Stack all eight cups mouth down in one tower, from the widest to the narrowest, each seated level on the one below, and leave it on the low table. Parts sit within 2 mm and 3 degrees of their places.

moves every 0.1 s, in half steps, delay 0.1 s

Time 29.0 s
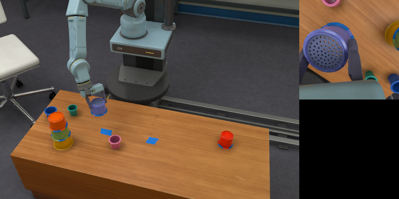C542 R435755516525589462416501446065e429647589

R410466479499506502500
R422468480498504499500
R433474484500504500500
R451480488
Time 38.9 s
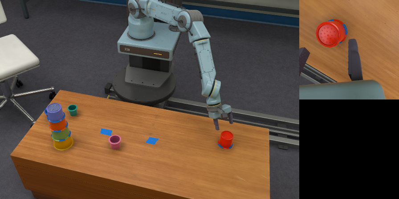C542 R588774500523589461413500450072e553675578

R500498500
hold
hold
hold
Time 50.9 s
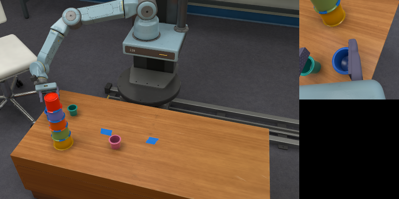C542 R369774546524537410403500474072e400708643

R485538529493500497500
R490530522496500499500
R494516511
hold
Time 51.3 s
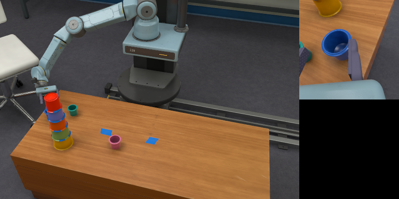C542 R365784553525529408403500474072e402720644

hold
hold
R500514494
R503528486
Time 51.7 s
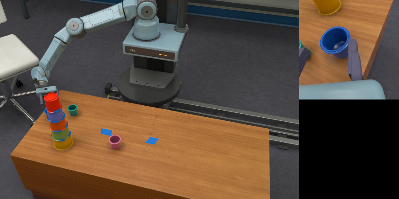C542 R365784553525529408403500474072e402720644

R505534481
R503532480
R507528475
R510522472
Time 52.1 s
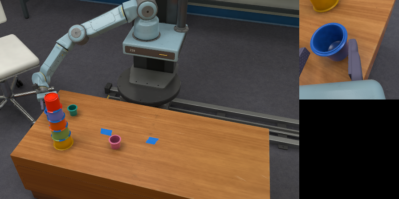C542 R366792549525530408403500474072e405727637

R512514474
R511510481
R505504491
hold
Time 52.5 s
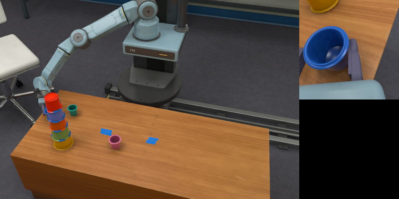C542 R368795544525530408403500474072e408731632

hold
R500498500498500499481
hold
R500500500500500500500
R500500500
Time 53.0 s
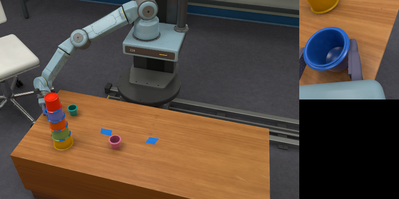C542 R368794544525529408403501474064e408732632

hold
hold
R500500500500500500496
hold
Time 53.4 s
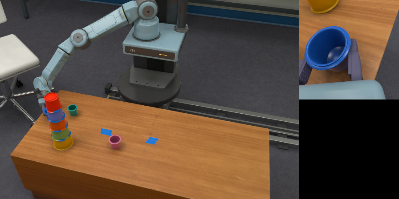C542 R368794544525529408403500474056e408732632

hold
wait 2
R500474500
R500448500e475450540
R499422502501502498500
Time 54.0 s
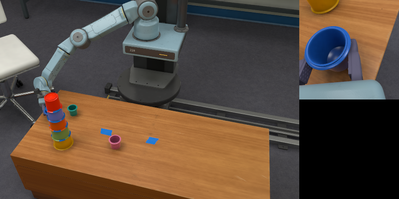C542 R369793544525529408403501474055e407729633

R504410500502502490500
R508406495501510468500
R515414488502518448500
R518426487502520437500
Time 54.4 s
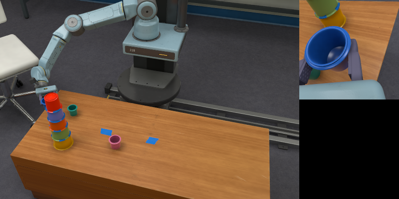C542 R369774543524527407403512479055e401713642

R518434487501520434500
R515444488501518434500
R515446488501518434500e496470516
R515448488499516434500
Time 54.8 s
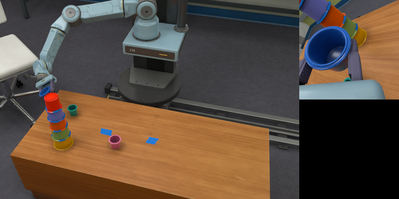C542 R373759541521518404418557493055e399702646

R515450488499514434500
R515450488499512434500
R515452488497510433500
R515454488496510430500
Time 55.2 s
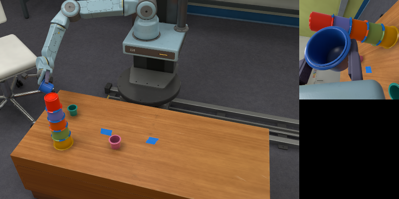C542 R376748538517509402456590501055e398696648

R515456488497508433500e500478504
R514454490497506433500e500478504
R514454490495504432500e500482504
R516452487493504431500e502478501
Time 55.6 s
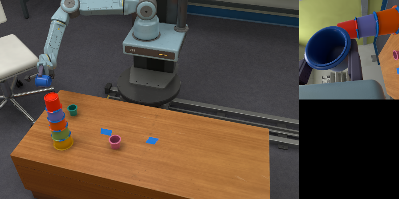C542 R379738536512499401507600500055e398690648

R518454487493502433500e502476494
R520456486493498433500e502480494
R521456484493498433500e501486496
R526458482493496433500
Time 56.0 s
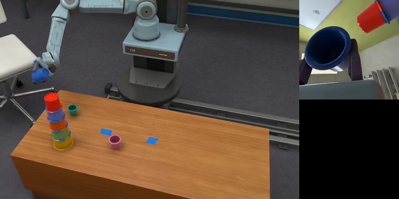C542 R383727533508489401556583496055e399685648

R531458480491494433500
R536468471491494433500
R540484461490492434500e502516473
R539494446489490436500e503534458
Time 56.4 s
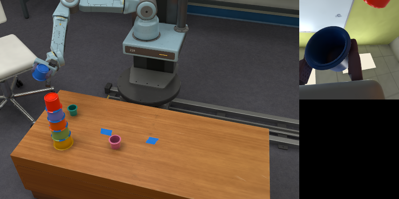C542 R389719528504480402590544495055e399683645

R534498438490490441500
R527502433493494461500
R518502434496498482500
R509504446
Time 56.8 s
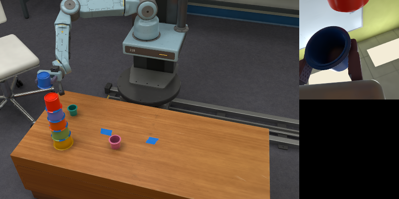C542 R397718515500472404600503500055e401689634

R506502460
R503502480500500500500
R502500494
R500500500
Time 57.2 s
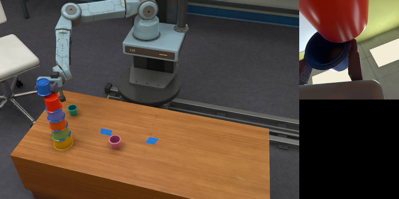C542 R399719506500471404600500500055e403691626

hold
hold
R512502490500500489500
R524504481499500478500
R527506480499500478500
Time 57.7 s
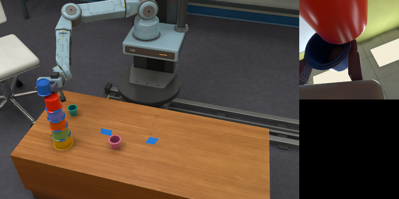C542 R399719505499471404600497500055e403692625

R518504485499500485500
R513502488501500492500
R510502495500500500500
R506504500501500509500
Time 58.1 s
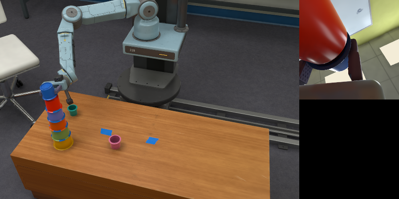C542 R404720502496472404599485500055e404693622

R504508501501500513500e497508501
R503508499501500515500
R500508500499500515500
R502504501498500510500
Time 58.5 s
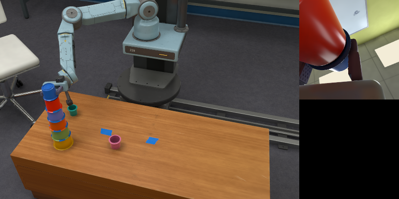C542 R405721501498472404600494500055e404695622

hold
hold
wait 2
R501502498
hold
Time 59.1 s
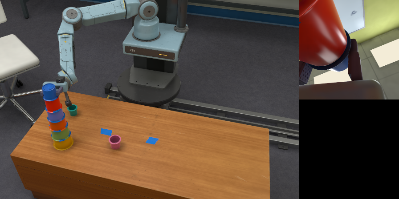C542 R405722502499471404600498500055e404695622

R498502499
R498500499
hold
hold
R500500500500500500517
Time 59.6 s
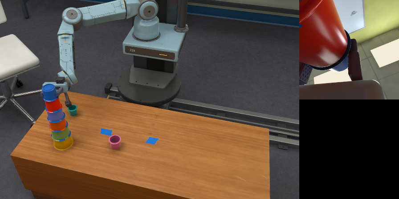C542 R405722501499471404600498500055e404695621

hold
hold
hold
hold
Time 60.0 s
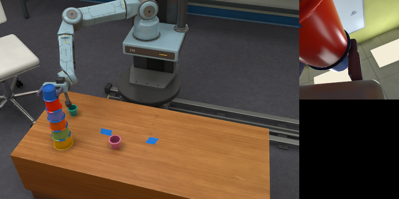C542 R405722501499471404600498500072e404695621

hold
hold
hold
hold
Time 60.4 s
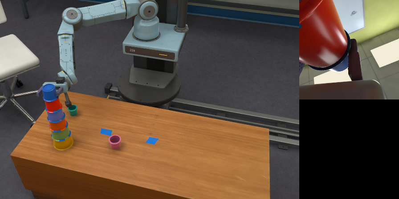C542 R405722501499471404600498500072e404695621

hold
R506500500
R511500504
R507498526
R505498551
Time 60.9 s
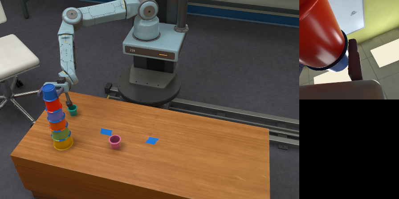C542 R407722502499471404600498500072e404695621

R512508571503502510500
R525522577505504521500e481502570
R536534571506506541500
R544544555510508559500
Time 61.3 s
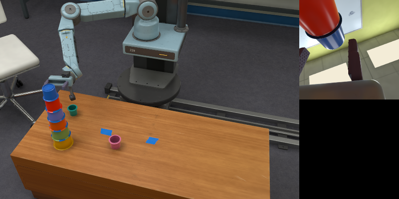C542 R409724516499473404600505498072e401694634

R545548540511510568500
R542546531510508570500
R541546522510506570500
R539544516510504570500e499502497
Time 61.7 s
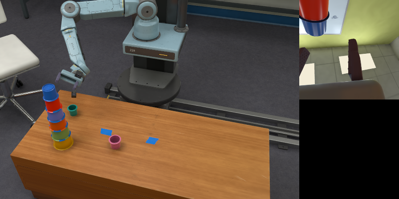C542 R419734525504481402586551494072e399694639

R535542509508502569500e501506492
R535542504508502571500
R535542498506500570500
R532544495506498570500
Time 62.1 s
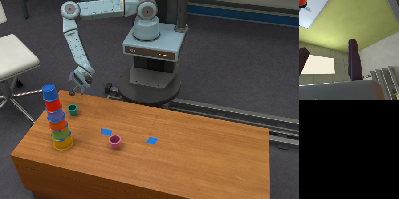C542 R427743528508491401548588496072e400695637

R529542490506496570500e506500466
R528540487505496568500e509500465
R528542483505494568500e512498457
R527540478504492570500e514496452
